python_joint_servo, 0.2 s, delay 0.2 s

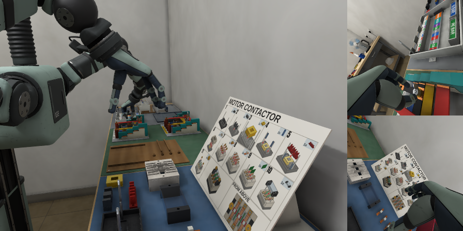R joints 168 75 61 130 84 -22 -49, 369 -294 304, -1 0 -100, 95 30 0, 81, tips 13 -10 103, 18 89 104, 3 90 105, -11 90 102. L joints 126 19 -34 92 24 -44 94, 325 573 76, 0 0 -100, 84 -55 -1, 10, tips 13 -23 105, 13 -55 105, 5 -37 62, -9 -34 56. Torso joints 744. Base. Camera 367 -780 394, 16 96 -23, 98 -17 -4
right.servo_j([2.939, 1.305, 1.066, 2.266, 1.472, -0.391, -0.860])
right.gripper.move(0.081)
right.move_thumb(0.013, -0.010, 0.103)
right.move_index(0.018, 0.089, 0.104)
right.move_middle(0.003, 0.090, 0.105)
right.move_ring(-0.011, 0.090, 0.102)
left.servo_j([2.191, 0.337, -0.601, 1.611, 0.421, -0.761, 1.647])
left.gripper.move(0.010)
left.move_thumb(0.013, -0.023, 0.105)
left.move_index(0.013, -0.055, 0.105)
left.move_middle(0.005, -0.037, 0.062)
left.move_ring(-0.009, -0.034, 0.056)
torso.move(0.744)
base.move(0.000, 0.000, 0.000)

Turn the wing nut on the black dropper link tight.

left.servo_j([2.142, 0.363, -0.570, 1.594, 0.417, -0.732, 1.674])
left.move_thumb(0.013, -0.024, 0.105)
left.move_middle(0.005, -0.037, 0.063)
left.move_ring(-0.008, -0.034, 0.055)
base.move(0.000, 0.000, 0.001)
